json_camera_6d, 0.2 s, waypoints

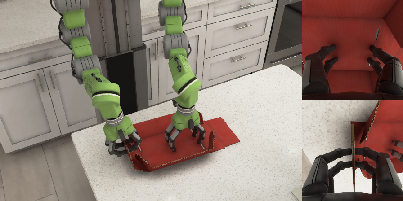R -84 167 1154, 19 72 67, 92 -37 14, 0, tips 18 -7 130, 18 7 130, -18 7 131, -18 -7 130. L 121 148 1229, 3 77 63, 93 -25 26, 80, tips 19 48 147, 18 -48 147, -18 -48 147, -18 49 146. Base. Camera 923, -3 -77 -64
{"right": {"position": [-0.084, 0.167, 1.154], "rotation": [-0.350, -0.590, 0.727, 0.917, -0.373, 0.139], "gripper": 0.000, "thumb": [0.018, -0.007, 0.130], "index": [0.018, 0.007, 0.130], "middle": [-0.018, 0.007, 0.131], "ring": [-0.018, -0.007, 0.130]}, "left": {"position": [0.121, 0.148, 1.229], "rotation": [-0.354, -0.586, 0.729, 0.935, -0.245, 0.257], "gripper": 0.080, "thumb": [0.019, 0.048, 0.147], "index": [0.018, -0.048, 0.147], "middle": [-0.018, -0.048, 0.147], "ring": [-0.018, 0.049, 0.146]}, "base": [0.000, 0.000, 0.000]}

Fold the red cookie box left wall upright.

{"right": {"position": [-0.041, 0.141, 1.152], "rotation": [-0.353, -0.591, 0.725, 0.916, -0.378, 0.138], "gripper": 0.000, "thumb": [0.018, 0.006, 0.120], "index": [0.018, -0.015, 0.113], "middle": [-0.018, -0.015, 0.114], "ring": [-0.018, 0.014, 0.114]}, "left": {"position": [0.121, 0.156, 1.241], "rotation": [-0.358, -0.586, 0.727, 0.933, -0.251, 0.258], "gripper": 0.087, "thumb": [0.019, 0.048, 0.147], "index": [0.018, -0.055, 0.147], "middle": [-0.018, -0.047, 0.146], "ring": [-0.018, 0.050, 0.148]}, "base": [0.001, 0.000, 0.001]}
